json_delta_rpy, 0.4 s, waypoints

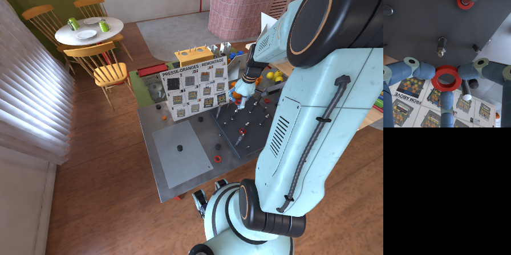R 380 -229 980, -1 0 -100, -1 100 0, 33, tips 0 -25 132, 21 12 132, -22 12 132. Base. Camera 38 183 1489, 49 -21 -85, -38 -92 0

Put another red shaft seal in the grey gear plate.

{"arm": {"position": {"x": -2.5, "y": -13.7, "z": -32.2}, "rotation": {"roll": -0.2, "pitch": -0.2, "yaw": -0.4}, "grip": 0.13, "thumb": {"thumb_x": 0.0, "thumb_y": 1.9, "thumb_z": -0.9}, "index": {"index_x": -3.3, "index_y": -2.3, "index_z": -1.7}, "middle": {"middle_x": 3.7, "middle_y": -2.0, "middle_z": -2.0}}, "base": {"forward": -0.1, "left": 0.0, "turn_left": 0.0}}
